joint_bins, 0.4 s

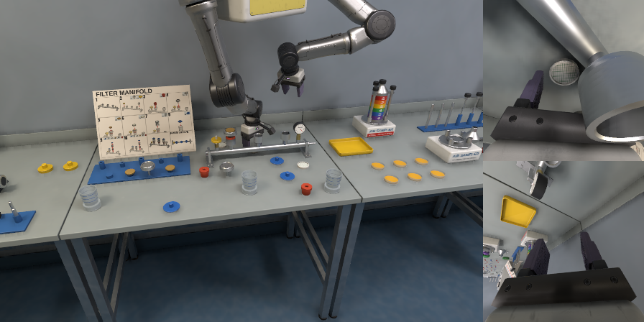R joints -57 23 -38 136 -42 -92 123, -10 -209 280, 9 -41 -91, 98 21 0, 53. L joints -12 -7 -56 64 -16 -64 60, 105 -85 33, 0 0 -100, 3 100 0, 62. Torso joints 682. Base. Camera -786 846 732, 61 -59 -52, -70 -71 -1

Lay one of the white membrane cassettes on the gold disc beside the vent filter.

128 128 128 128 128 128 128 145 131 125 129 117 128 135 130 169 128 128 128 128
